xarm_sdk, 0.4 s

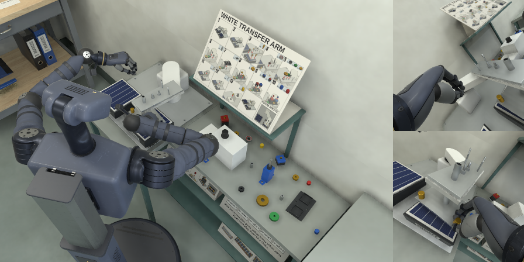R 453 -27 850, 15 23 -96, 88 -48 3, 10, tips 15 33 124, 23 57 125, 5 59 125, -10 43 55, -22 42 51. L 652 83 987, 20 -48 -86, -32 79 -52, 0, tips 15 -41 124, 23 -50 125, 7 -50 125, -10 -41 61, -22 -40 55. Base. Camera -496 -497 2101, 61 15 -78, 22 -98 -2
right.set_servo_cartesian([452.6, -27.2, 850.2, 178.3, -16.0, 62.0])
right.set_gripper_position(85)
right.move_thumb(15.5, 33.2, 124.4)
right.move_index(23.4, 56.7, 125.4)
right.move_middle(5.5, 58.9, 124.6)
right.move_ring(-10.2, 43.2, 55.5)
right.move_little(-21.8, 41.6, 50.6)
left.set_servo_cartesian([651.8, 83.4, 986.9, -149.0, 0.1, -157.9])
left.set_gripper_position(0)
left.move_thumb(14.9, -41.0, 124.1)
left.move_index(23.3, -50.1, 125.0)
left.move_middle(6.7, -50.0, 125.1)
left.move_ring(-9.7, -40.7, 60.9)
left.move_little(-21.5, -40.3, 55.3)
base.move(0.0, 0.0, 0.0)

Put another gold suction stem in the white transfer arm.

right.set_servo_cartesian([451.9, -28.5, 852.3, 178.3, -16.0, 62.0])
right.set_gripper_position(136)
right.move_thumb(15.3, 29.3, 124.8)
right.move_index(23.8, 60.1, 125.4)
right.move_middle(5.5, 62.3, 125.1)
right.move_ring(-10.3, 43.5, 55.2)
right.move_little(-21.3, 41.2, 51.3)
left.set_servo_cartesian([651.6, 83.4, 987.1, -149.0, 0.2, -157.9])
left.move_thumb(15.2, -44.7, 123.0)
left.move_index(22.7, -48.0, 124.2)
left.move_middle(6.5, -48.3, 124.3)
left.move_ring(-9.8, -40.4, 61.5)
left.move_little(-21.3, -40.3, 55.2)
